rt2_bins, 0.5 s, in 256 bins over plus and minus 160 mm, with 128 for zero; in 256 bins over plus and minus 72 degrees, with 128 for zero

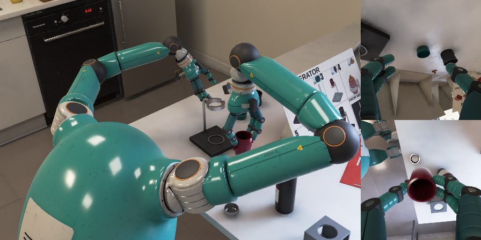R 330 -195 272, 0 0 -100, 96 -26 0, 38, tips 0 -28 145, 12 27 146, -12 28 146. L 681 195 131, 38 -44 -82, 89 42 18, 87, tips 0 52 145, 12 -52 147, -12 -52 147. Base. Camera -505 -761 979, 61 58 -54, 66 -75 -6

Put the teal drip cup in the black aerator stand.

0 128 128 128 128 128 128 207 128 128 128 128 128 128 128 128 128 154 98 103 112 135 153 102 128 125 128 128 131 128 128 131 128 128 128 128
